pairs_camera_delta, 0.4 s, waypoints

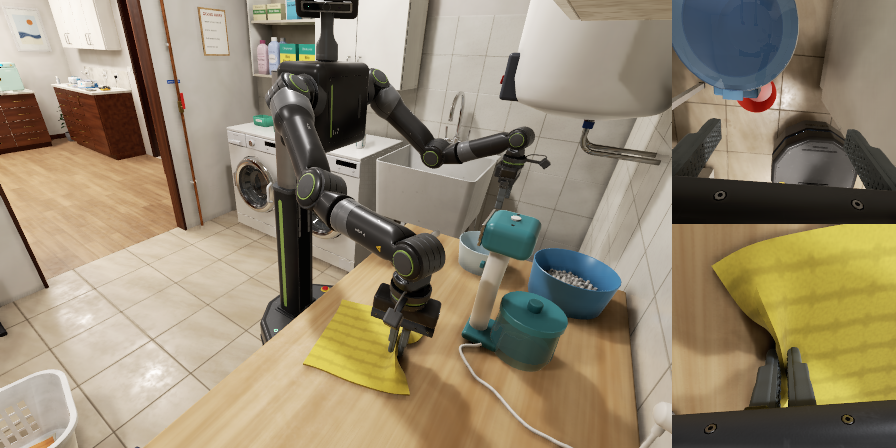R 116 235 635, -8 87 48, -91 -26 32, 6. L 571 -84 1137, -3 88 47, -58 37 -72, 110. Camera 1416, 3 -88 -47

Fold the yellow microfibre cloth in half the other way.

R: position x=+0 y=+5 z=+4 rotation rx=+0.1 ry=+0.2 rz=-0.4 grip=-6 | L: position x=+0 y=+1 z=-1
